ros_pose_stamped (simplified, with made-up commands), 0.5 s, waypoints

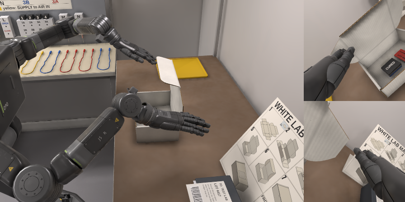R 669 -192 137, 27 4 -96, 96 7 27, 30, tips 56 104 75, 27 143 97, 4 154 102, -17 143 100, -40 122 85. L 530 220 188, 11 -8 -99, -97 19 -13, 28, tips 55 -104 74, 27 -143 97, 3 -149 107, -17 -145 98, -40 -123 85. Base. Camera 553 -842 720, 5 83 -56, 100 -7 -1
right_pose: {position: {x: 0.6692, y: -0.1922, z: 0.1367}, orientation: {x: 0.675, y: 0.725, z: 0.107, w: 0.088}}
right_gripper: {position: 0.0296}
right_thumb: {thumb_x: 0.0559, thumb_y: 0.1038, thumb_z: 0.0745}
right_index: {index_x: 0.0268, index_y: 0.1432, index_z: 0.0970}
right_middle: {middle_x: 0.0042, middle_y: 0.1535, middle_z: 0.1019}
right_ring: {ring_x: -0.0174, ring_y: 0.1427, ring_z: 0.1005}
right_little: {little_x: -0.0401, little_y: 0.1225, little_z: 0.0854}
left_pose: {position: {x: 0.5303, y: 0.2199, z: 0.1877}, orientation: {x: -0.634, y: 0.770, z: -0.068, w: 0.017}}
left_gripper: {position: 0.0275}
left_thumb: {thumb_x: 0.0554, thumb_y: -0.1037, thumb_z: 0.0741}
left_index: {index_x: 0.0267, index_y: -0.1430, index_z: 0.0969}
left_middle: {middle_x: 0.0033, middle_y: -0.1495, middle_z: 0.1066}
left_ring: {ring_x: -0.0174, ring_y: -0.1448, ring_z: 0.0975}
left_little: {little_x: -0.0400, little_y: -0.1227, little_z: 0.0849}
base: {forward: 0.0000, left: 0.0000, turn_left: 0.000}

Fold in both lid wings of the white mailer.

right_pose: {position: {x: 0.6697, y: -0.1909, z: 0.1369}, orientation: {x: 0.674, y: 0.725, z: 0.108, w: 0.091}}
right_gripper: {position: 0.0297}
right_thumb: {thumb_x: 0.0560, thumb_y: 0.1041, thumb_z: 0.0746}
right_index: {index_x: 0.0272, index_y: 0.1428, index_z: 0.0973}
right_middle: {middle_x: 0.0042, middle_y: 0.1528, middle_z: 0.1016}
right_ring: {ring_x: -0.0178, ring_y: 0.1456, ring_z: 0.0967}
right_little: {little_x: -0.0402, little_y: 0.1226, little_z: 0.0853}
left_pose: {position: {x: 0.5775, y: 0.3116, z: 0.1463}, orientation: {x: -0.646, y: 0.748, z: -0.118, w: 0.096}}
left_gripper: {position: 0.0290}
left_thumb: {thumb_x: 0.0554, thumb_y: -0.1037, thumb_z: 0.0740}
left_index: {index_x: 0.0259, index_y: -0.1425, index_z: 0.0974}
left_middle: {middle_x: 0.0037, middle_y: -0.1527, middle_z: 0.1023}
left_ring: {ring_x: -0.0172, ring_y: -0.1442, ring_z: 0.0977}
left_little: {little_x: -0.0401, little_y: -0.1224, little_z: 0.0848}
base: {forward: 0.0001, left: 0.0001, turn_left: 0.000}
